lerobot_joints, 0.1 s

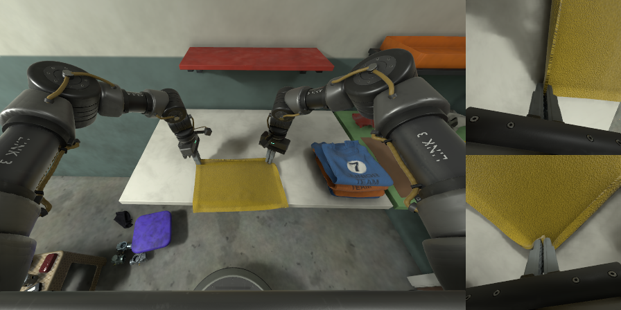R joints 101 8 -139 72 -45 33 -169, 598 -161 827, -13 8 -99, 52 85 0, 4. L joints 98 15 -128 76 -48 26 -114, 590 150 827, -10 -20 -98, -100 2 9, 3. Torso joints 699. Base. Head 0 49. Camera 128 0 1392, 66 0 -75, 0 -100 0
{"right_j1.pos": 101.3, "right_j2.pos": 7.9, "right_j3.pos": -138.7, "right_j4.pos": 71.7, "right_j5.pos": -45.1, "right_j6.pos": 32.8, "right_j7.pos": -169.3, "right_grip.pos": 3, "left_j1.pos": 98.0, "left_j2.pos": 15.1, "left_j3.pos": -127.7, "left_j4.pos": 75.9, "left_j5.pos": -48.4, "left_j6.pos": 25.7, "left_j7.pos": -114.5, "left_grip.pos": 3, "t1.pos": 699.1, "forward.pos": 0.0, "left.pos": 0.0, "turn_left.pos": 0.0, "pan.pos": -0.1, "tilt.pos": 48.6}

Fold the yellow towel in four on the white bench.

{"right_j1.pos": 101.2, "right_j2.pos": 7.9, "right_j3.pos": -138.9, "right_j4.pos": 71.1, "right_j5.pos": -45.3, "right_j6.pos": 32.5, "right_j7.pos": -168.8, "right_grip.pos": 16, "left_j1.pos": 98.1, "left_j2.pos": 15.1, "left_j3.pos": -127.8, "left_j4.pos": 75.8, "left_j5.pos": -48.5, "left_j6.pos": 25.8, "left_j7.pos": -114.6, "left_grip.pos": 0, "t1.pos": 699.1, "forward.pos": 0.0, "left.pos": 0.0, "turn_left.pos": 0.0, "pan.pos": -0.1, "tilt.pos": 48.6}
